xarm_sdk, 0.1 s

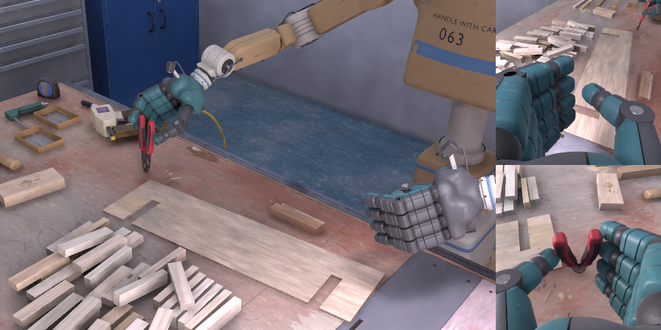R 611 -615 128, 82 -14 -55, -17 -99 0, 54, tips 0 -41 180, 43 39 183, 14 39 183, -14 39 183, -43 39 183. L 677 106 232, 42 -82 -39, -89 -45 0, 9, tips 0 19 181, 43 -16 184, 14 -16 184, -14 -16 184, -43 -16 184. Camera 1590 529 886, -67 -55 -50, -65 76 3
right.set_servo_cartesian([611.2, -615.5, 128.0, -179.8, -56.3, -9.9])
right.set_gripper_position(294)
right.move_thumb(0.0, -40.9, 179.8)
right.move_index(42.7, 39.0, 183.2)
right.move_middle(14.2, 39.1, 183.2)
right.move_ring(-14.2, 38.9, 183.1)
right.move_little(-42.7, 38.9, 183.1)
left.set_servo_cartesian([676.9, 105.7, 232.4, 179.4, -66.8, -62.5])
left.set_gripper_position(50)
left.move_thumb(0.0, 19.1, 180.7)
left.move_index(42.7, -15.9, 183.6)
left.move_middle(14.2, -15.9, 183.6)
left.move_ring(-14.2, -15.9, 183.6)
left.move_little(-42.7, -15.9, 183.6)

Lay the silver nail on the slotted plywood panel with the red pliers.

right.set_servo_cartesian([608.8, -608.9, 131.6, -180.1, -56.9, -4.7])
right.set_gripper_position(212)
right.move_thumb(0.0, -19.8, 174.8)
right.move_index(42.7, 29.6, 181.4)
right.move_middle(14.2, 26.3, 179.3)
right.move_ring(-14.2, 28.6, 181.4)
right.move_little(-42.7, 29.6, 181.4)
left.set_servo_cartesian([676.6, 106.1, 232.5, 179.5, -66.8, -62.5])
left.set_gripper_position(49)
left.move_thumb(0.0, 18.4, 180.1)
left.move_index(42.7, -15.0, 183.6)
left.move_middle(14.2, -15.0, 183.6)
left.move_ring(-14.2, -15.0, 183.6)
left.move_little(-42.7, -15.9, 183.8)
